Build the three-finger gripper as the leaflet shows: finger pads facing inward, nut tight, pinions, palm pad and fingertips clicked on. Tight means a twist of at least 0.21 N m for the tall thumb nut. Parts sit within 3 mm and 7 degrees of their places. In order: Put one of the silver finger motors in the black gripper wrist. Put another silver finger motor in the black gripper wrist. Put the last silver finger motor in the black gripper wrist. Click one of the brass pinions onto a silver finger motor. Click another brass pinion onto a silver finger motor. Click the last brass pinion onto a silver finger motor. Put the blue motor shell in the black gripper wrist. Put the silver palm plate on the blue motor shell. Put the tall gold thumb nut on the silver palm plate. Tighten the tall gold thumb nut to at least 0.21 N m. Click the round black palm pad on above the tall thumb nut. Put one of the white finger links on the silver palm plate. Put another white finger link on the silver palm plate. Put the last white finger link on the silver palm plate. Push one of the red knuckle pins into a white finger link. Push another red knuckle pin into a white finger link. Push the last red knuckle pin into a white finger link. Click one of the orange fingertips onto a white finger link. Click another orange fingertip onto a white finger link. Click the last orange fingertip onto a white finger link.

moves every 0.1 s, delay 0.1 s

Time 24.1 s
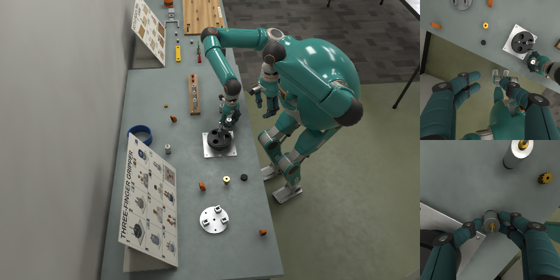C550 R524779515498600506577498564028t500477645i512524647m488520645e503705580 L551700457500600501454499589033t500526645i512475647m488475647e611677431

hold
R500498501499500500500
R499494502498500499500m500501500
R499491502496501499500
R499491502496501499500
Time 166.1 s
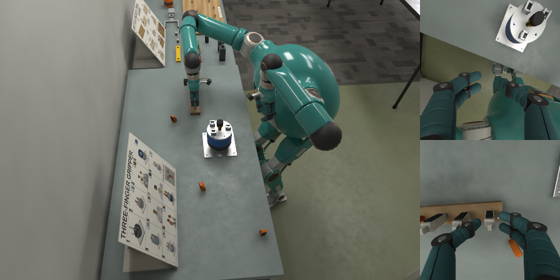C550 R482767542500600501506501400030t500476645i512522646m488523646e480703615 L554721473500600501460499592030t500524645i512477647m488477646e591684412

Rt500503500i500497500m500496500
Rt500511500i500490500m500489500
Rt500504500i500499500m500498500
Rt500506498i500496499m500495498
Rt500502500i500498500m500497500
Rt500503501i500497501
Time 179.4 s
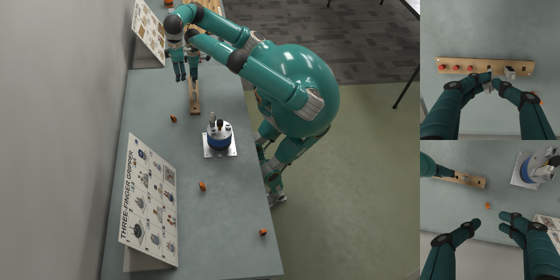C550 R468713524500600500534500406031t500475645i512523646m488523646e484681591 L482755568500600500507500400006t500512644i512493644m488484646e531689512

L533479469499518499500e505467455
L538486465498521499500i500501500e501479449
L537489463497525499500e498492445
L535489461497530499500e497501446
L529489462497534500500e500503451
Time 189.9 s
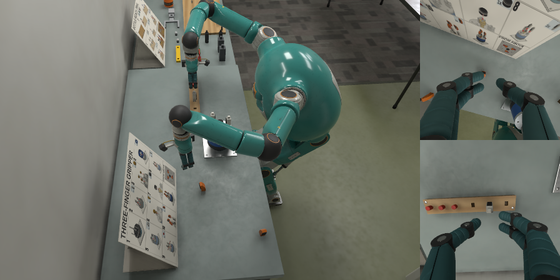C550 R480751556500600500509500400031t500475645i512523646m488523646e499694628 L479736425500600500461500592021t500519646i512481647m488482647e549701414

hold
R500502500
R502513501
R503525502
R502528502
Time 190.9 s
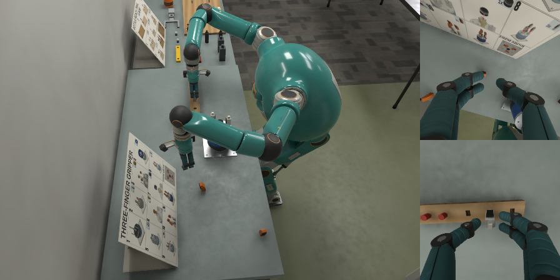C550 R481766556500600500509500400031t500475645i512523646m488523646e496701628 L480736425500600500461500592021t500519646i512481647m488482647e549701414

hold
Rt500503500i500497500m500496500
R500500500t500511500i500489500m500489500
hold
Rt500503499i500498499m500498499
Rt500509496i500493497m500492497
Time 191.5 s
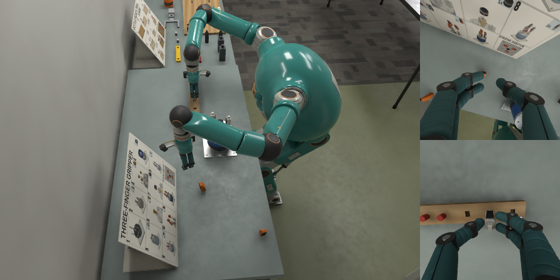C550 R481767556500600500509500400018t500482645i512518646m488517647e496702628 L480736425500600500461500592021t500519646i512481647m488482647e549701414

Rt500518492i500487495m500486494
R500499500t500521490i500483494m500482493
R500495500t500520490
R500491500t500521490m500482493e502492499
R500486500m500483493
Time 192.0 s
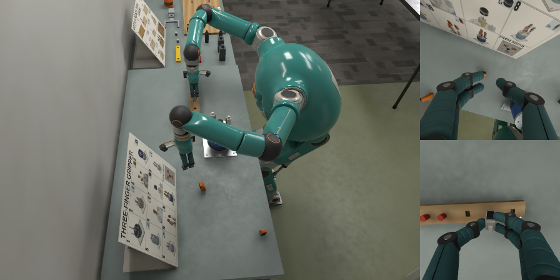C550 R481766556500600500509500400011t500486644i512514645m488514646e496702628 L480736425500600500461500592021t500519646i512481647m488482647e549701414

R500483500t500520490
R500486500t500519491i500492497m500479491
Rt500515493i500497499m500481492
Rt500509496i500501501m500485494
Rt500509497
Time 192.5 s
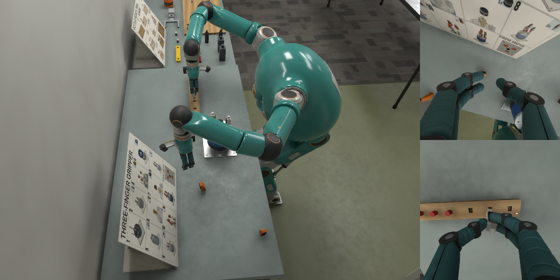C550 R482760556500600500509500400006t500488644i512507643m488515646e497698629 L480736425500600500461500592021t500519646i512481647m488482647e549701414

R500497499t500508497i500501501m500486495
R500479499
R501460497t500508497i500501501m500487495
R503452490498499501500t500507497i500502500e506477492
R506455481497499501500
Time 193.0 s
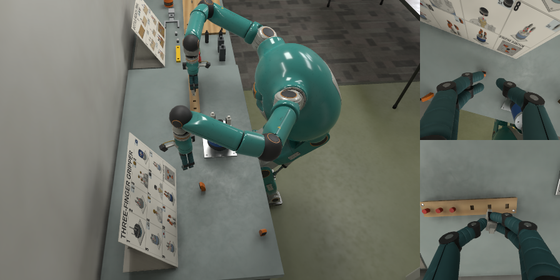C550 R482751556500600500509500400007t500487644i512508645m488515647e498695628 L480736425500600500461500592021t500519646i512481647m488482647e549701414

R509462472495498501500t500506498i500502501m500488496
R512470465494497501500i500502501
R514477460493497501500t500507497m500487495
R515482457492497501500i500501500e499491475
R515484456491496501500e500492475
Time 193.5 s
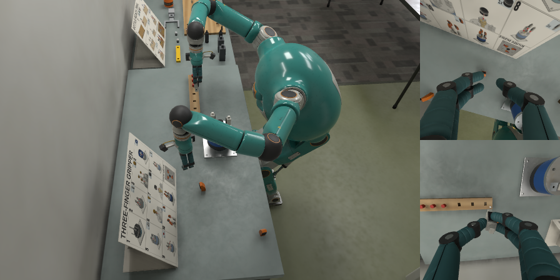C550 R487732539498599490513490401008t500487645i512509645m488515647e499686617 L480736425500600500461500592021t500519646i512481647m488482647e549701414

R515485456491496500500e500494474
R515485456491497500500e501494473
R515484456491497501500t500508497e502494472
R515485456491496501500i500500501m500486495e502496472
R515485456491496500500m500486494e503496472
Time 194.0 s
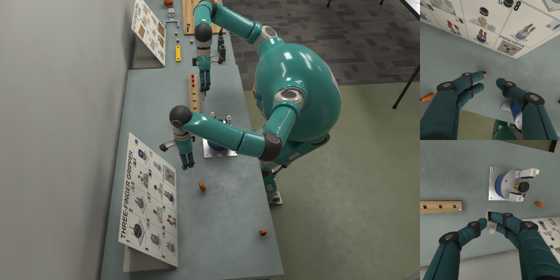C550 R494724517499597476519476405008t500487644i512510645m488515647e499682602 L480736425500600500461500592021t500519646i512481647m488482647e549701414

R515488455491497500500
R515494456491497500500
R514510462492497500500
R510527470493497500500t500509496i500500499
R506541482e493518493
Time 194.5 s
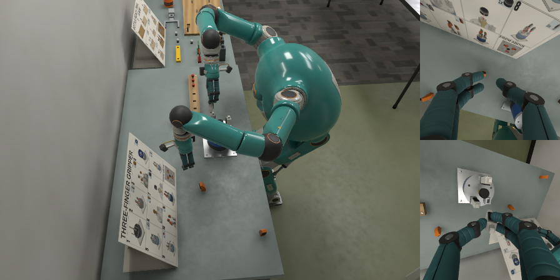C550 R503720491500591459526461412008t500487644i512509645m488515647e500683587 L480736425500600500461500592021t500519646i512481647m488482647e549701414

R503543493498500500500i500501500e492518499
R502528499499500500500m500486494e494512502
R500509500t500510496i500499500m500485494e498503502
hold
R500500500
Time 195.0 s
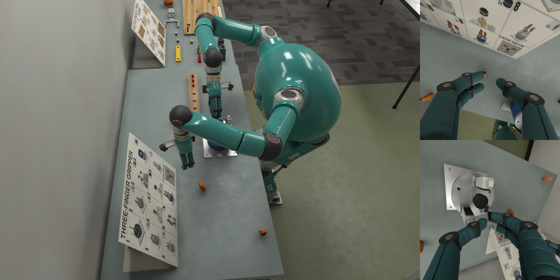C550 R505736485501590456528457414008t500487644i512509645m488515647e497690585 L480736425500600500461500592021t500519646i512481647m488482647e549701414

hold
R500503501500497501500
R499506502501495502500
R499506503502496502500
R500506502504499501500
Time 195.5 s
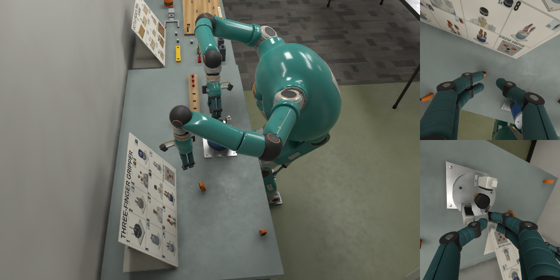C550 R505737486501590457532458415007t500488644i512509645m488515647e497691585 L480736425500600500461500592021t500519646i512481647m488482647e549701414

R499504499508500501500t500507497i500499500m500486494
R499503496511500501500
R500502494512500501500t500506497m500483493
R501501493511500501500
R501500493510500501500
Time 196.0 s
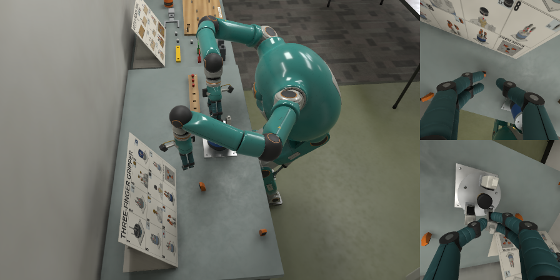C550 R505738484500596472533474409008t500487644i512509645m488515646e501689576 L480736425500600500461500592021t500519646i512481647m488482647e549701414

R501500493510500501500t500509496
R500500493510500501500
R500501493509500501500
R500502494507501501500
R501503496505501501500
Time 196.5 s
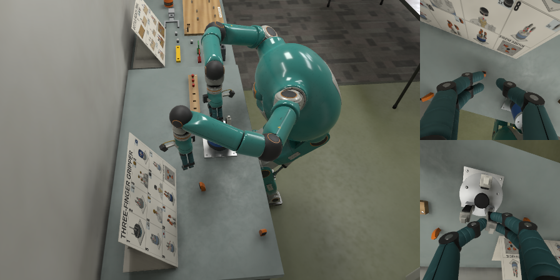C550 R505738481499599490533491406008t500487644i512509645m488515646e508688562 L480736425500600500461500592021t500519646i512481647m488482647e549701414

R501502498503500501500
R500501499
hold
hold
R500505500
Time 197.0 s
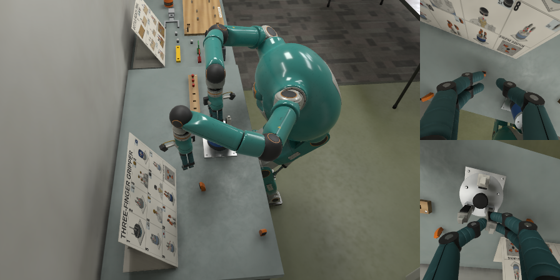C550 R505739480498600494533495406008t500487644i512509645m488515646e511688558 L480736425500600500461500592021t500519646i512481647m488482647e549701414

R500510500
R499509500e499501501
R499506500
hold
Rt500510496m500483493
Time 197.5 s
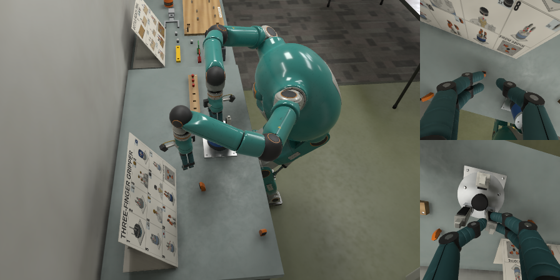C550 R505742480498600493533495406007t500487644i512509645m488515646e510689558 L480736425500600500461500592021t500519646i512481647m488482647e549701414

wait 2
Rt500505498m500491497
Rt500499500m500499500
Rt500498500i500502500m500501500
Rt500497500i500503500m500503500
Rt500497500i500505500m500504500
Rt500497500
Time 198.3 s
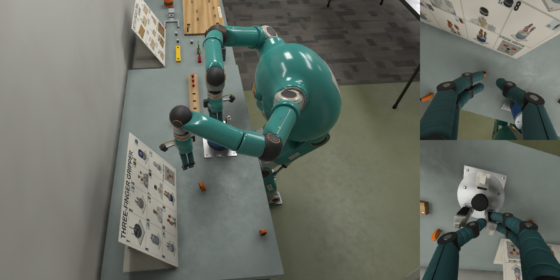C550 R505742480498600494533495406011t500485644i512510645m488517647e510689558 L480736425500600500461500592021t500519646i512481647m488482647e549701414

Ri500504501
Ri500504501
hold
hold
Ri500501500
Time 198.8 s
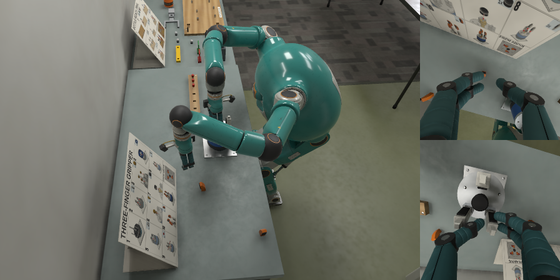C550 R505742480498600494533495406019t500482644i512515645m488520647e510689558 L480736425500600500461500592021t500519646i512481647m488482647e549701414

Ri500499500
hold
Ri500501500
R500493500
R500480500
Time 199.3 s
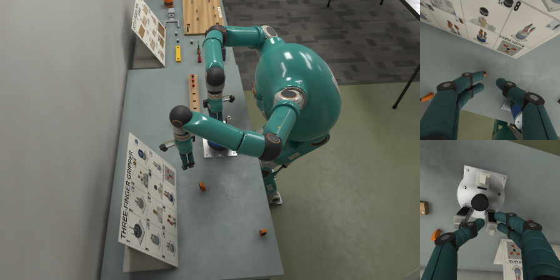C550 R505742480498600494533495406019t500482644i512515645m488520647e510689558 L480736425500600500461500592021t500519646i512481647m488482647e549701414

R499470502500499500500t500499501i500502501
R497467508t500498501i500502501
R494470519500497500500t500500501i500501500m500498499 L500502512500497500500
R489480534500494500500t500499501i500501501m500499500e488486532 L500506533500491500500
R486488545501492499500m500499500e482490542 L500509549500487499500
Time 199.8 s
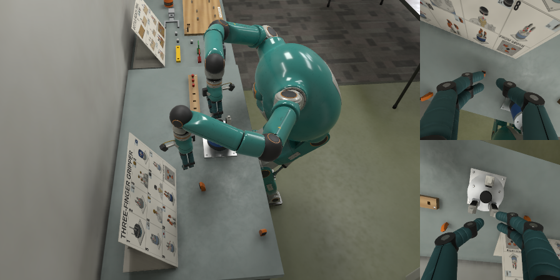C550 R504728484498600494535495407021t500481645i512518646m488520647e511684561 L480736427500600500459499591021t500519646i512481647m488482647e549701414

R485492549501491499500e481495545 L500510553500487499500
R485495549501491500500e483498546 L500510552500487499500
R484496549501491500500e486501546 L501510551500486499500
R484495549501491499500e489502545 L501510551501486500500
R485495549501491499500e492503544 L500510552501486500500
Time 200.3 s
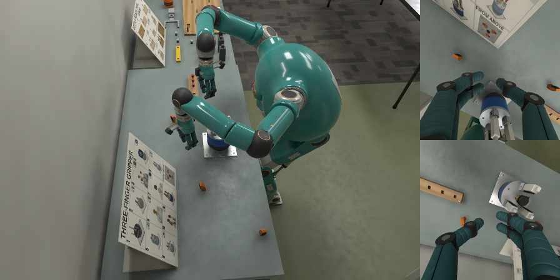C550 R496724510499600494550496414022t500480646i512519647m488519647e502681586 L479742454501600500438501578021t500519646i512481647m488482647e541702418

R485495549501491500500e495504543 L500510551501486499500
R485496549501491500500e498504543 L500510551501486499500
R485495549501491500500 L500509551500486500500
R485495549501492500500 L500509552500486500500
R484495549502492500500 L500511552501486499500
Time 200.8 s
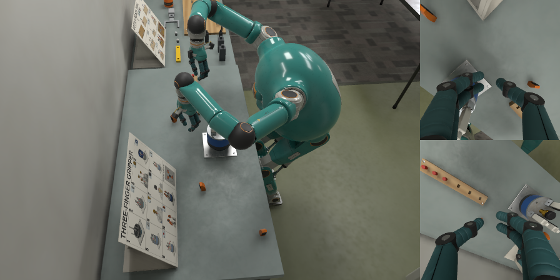C550 R489721535500600495563496422022t500480646i512519647m488519647e499683611 L479747480501600501421501562021t500519646i512481647m488482647e527702428

R484495548501491500500e507505536 L500510551501486499500e475499529
R484495549501491500500e512500537 L500510551501486500500e476498532
R485495550501491500500e515497536 L501509552501486500500e478500535
R485495549501491500500e515501533 L501510551501486500500e478501537
R485496549501491500500e514504530 L500510551501487500500e480501539
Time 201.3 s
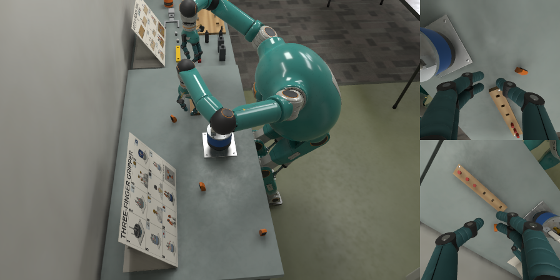C550 R479718565501600497576498435022t500480646i512519647m488519647e504685632 L479753512502600502407501536021t500519646i512481647m488482647e513702446

R484496549501491500500e517500528 L500510552501487500500
R484495549501491500500e517499525 L500510552501486500500
R485495549501491501500e514504523 L500510551500486500500
R485495549501491501500e512506520 L500510551500486500500
R484495549501491501500e514501517 L500510551501487500500
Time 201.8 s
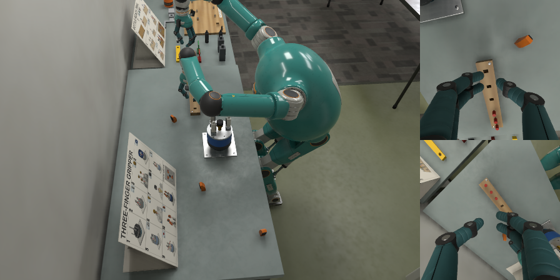C550 R472716590501600498585498447021t500480646i512519647m488519647e513686647 L479758537502600503401502514021t500519646i512481647m488482647e504703469

R484495549501491501500e514500515 L500510552501487500500
R485495548501491501500e511502513 L500510551501486500500
R484495549501491501500e508503510 L500510551501486501500
R488497539501493500500e505502506 L500510552501486501500
R495499518 L500510552501487501500
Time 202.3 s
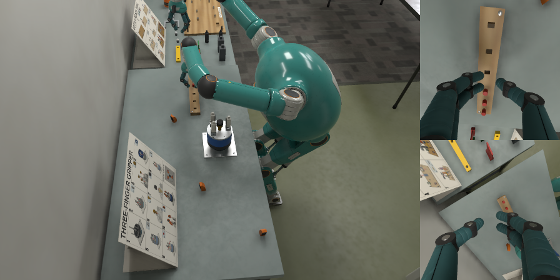C550 R463713620500600499593500464021t500480646i512519647m488519647e519688655 L479764568502600504401502485021t500519646i512481647m488482647e502705496

L500507539501490501500
L500503519
L500501504501499500500
L500500499
hold
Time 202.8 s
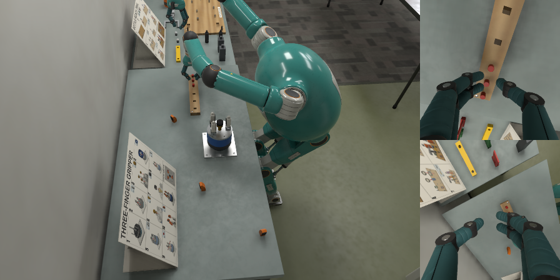C550 R462713624501600500594500467021t500480646i512519647m488519647e520688656 L479767585501600505404502471021t500519646i512481647m488482647e505708513

hold
L499510496
L499519493
L499521495
L500518499
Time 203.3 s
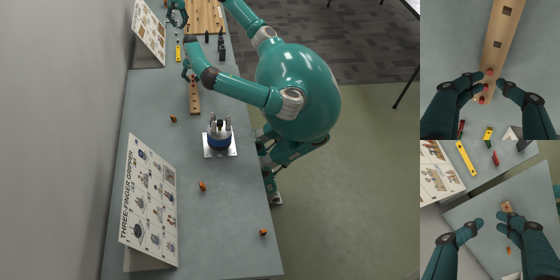C550 R462713624500600500594500467021t500480646i512519647m488519647e520688656 L478770584501600505404502471021t500519646i512481647m488482647e504710511

L500511501
hold
hold
Lt500496500i500504500m500504500
Lt500495500i500505500m500505500
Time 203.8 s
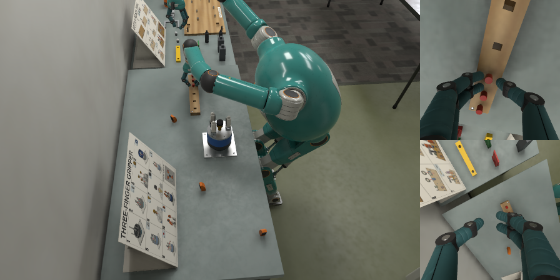C550 R462713624500600500594500467021t500480646i512519647m488519647e520688656 L478776583501600505404502471020t500519646i512481647m488482647e504713511

Lt500495500i500505500m500505500
Lt500495500i500505500m500505500
Lt500495500i500505500m500505500
Lt500497500i500501500m500505500
Lt500500499m500505500
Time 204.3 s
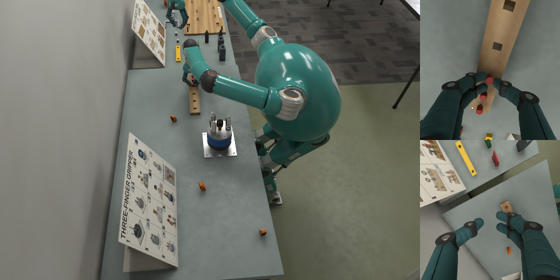C550 R462713624500600500594500467021t500480646i512519647m488519647e520688656 L478776583501600505404502471008t500513646i512487647m488489647e504713511

Lm500505500
Lt500495498i500505498m500502499
Lt500487495i500510496m500506496
Lt500482492i500515494m500510494
Lt500483492i500517493m500510495
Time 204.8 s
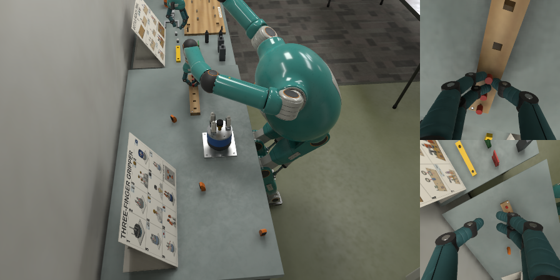C550 R462713624500600500594500467021t500480646i512519647m488519647e520688656 L478776583501600505404502471001t500509644i512486647m488497644e504713511

Lt500486493i500519492m500506497
hold
L500499500
L500495500
L500492500
L500494500
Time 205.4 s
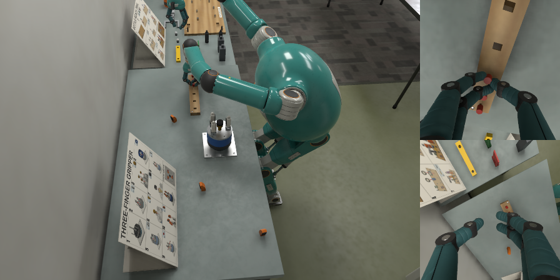C550 R462713624500600500594500467021t500480646i512519647m488519647e520688656 L478775583501600505404502471000t500508644i512486647m488500643e504712510

hold
hold
hold
L500488496499499500500
L499478489
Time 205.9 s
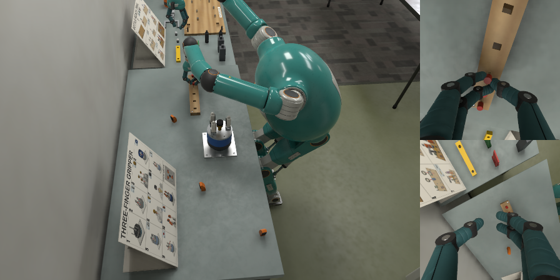C550 R462713624500600500594500467021t500480646i512519647m488519647e520688656 L478773583501600505404502471000t500508644i512486647m488500643e504711510

L499480475499498501500
L498489462497496501500
L497493455497495500500
L497495458497496500500
L498497474
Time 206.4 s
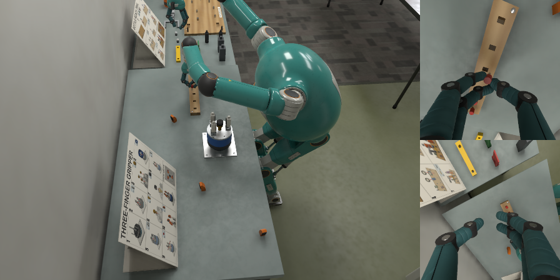C550 R462713624500600500594500467021t500480646i512519647m488519647e520688656 L477765565499600502406500465000t500508644i512486647m488500643e502705497

L500499492
Lt500487494i500520491
hold
hold
B497504500
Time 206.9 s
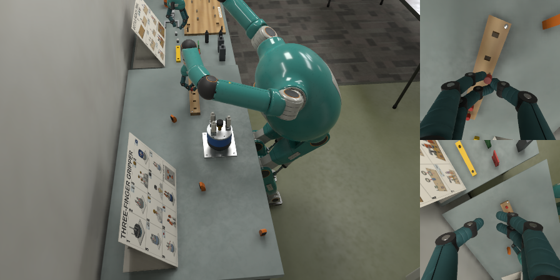C550 R462713624500600500594500467021t500480646i512519647m488519647e520688656 L477765561499600500407499464000t500508644i512486647m488500643e502704491

L500500500 B492510500
B486516500
B481522500
B476527500
B473531499
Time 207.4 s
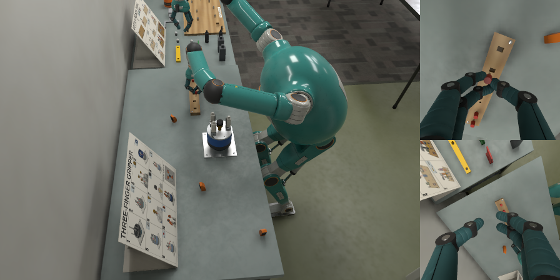C550 R469713617501600500594499467021t500480646i512519647m488519647e526688650 L485765554500600500407500464000t500508644i512486647m488500643e508704485

B472533499
B472534500
B472533500
B474531499
B477527499
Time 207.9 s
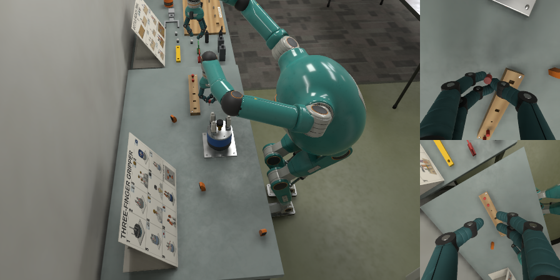C550 R485713602500600500594500467021t500480646i512519647m488519647e543688634 L500764539499600500407499464000t500508644i512486647m488500643e524704469

Lt500488495i500521490 B481522500
B485517500
B491510500
hold
hold
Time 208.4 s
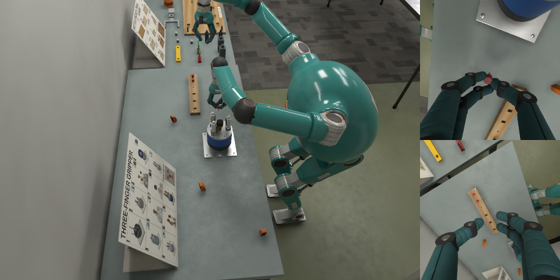C550 R496713592500600500594500466021t500480646i512519647m488519647e553688623 L511764528499600500406499465000t500509645i512486647m488500643e535704459

hold
hold
hold
hold
hold
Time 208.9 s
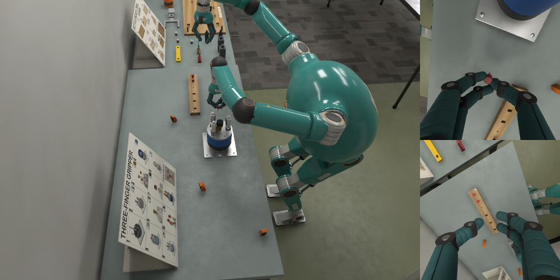C550 R495713592500600500594500466021t500480646i512519647m488519647e553688624 L510764529499600500407499465000t500509645i512486647m488500643e535704459

L500477498501500500500
L500454495503500500500
L499448486509499499500
L499454477516499498500
L497464470521499497500
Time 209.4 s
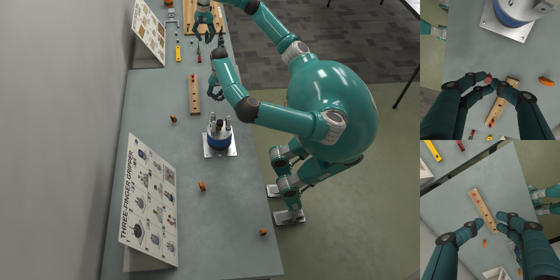C550 R495713592500600500594500466021t500480646i512519647m488519647e553688623 L510747525500599510407503464000t500509645i512486647m488500643e536698453

L497474466523499497500
L498483465524498497500
L498487466524498497500
L497489466524499497500
L497490465525499497500
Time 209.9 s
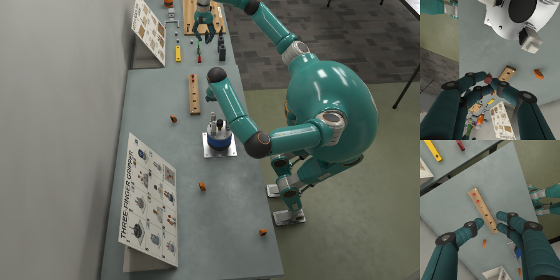C550 R495713592500600500594500466021t500480646i512519647m488519647e553688623 L509734508503586552408523467000t500509645i512486647m488500643e542704419

L497490465525498498500
L498490466524498498500
L498490467524499498500
L497491467525499498500
L497491466525499498500
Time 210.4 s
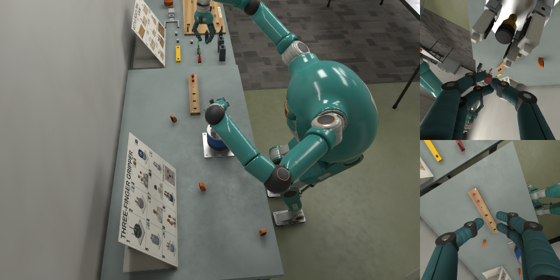C550 R495713592500600500594500466021t500480646i512519647m488519647e553688623 L508728489503554584410538479000t500509645i512486647m488500643e557719395

L497492466525499499500
L497494467525498499500e525525483
L497498467525498499500
L498507468524499500500
L497519469523499500500
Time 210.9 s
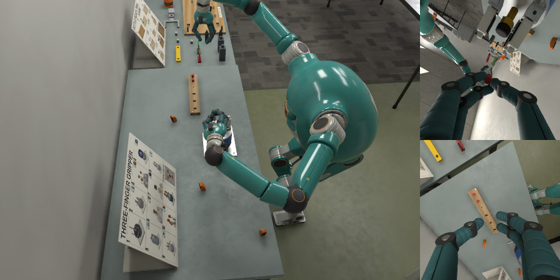C550 R495713592500600500594500466021t500480646i512519647m488519647e553688623 L507724471500510599411545495000t500509645i512486647m488500643e572733384

L498536478517499500500
L499548489510499500500
L500553496
L500550499
L500532501
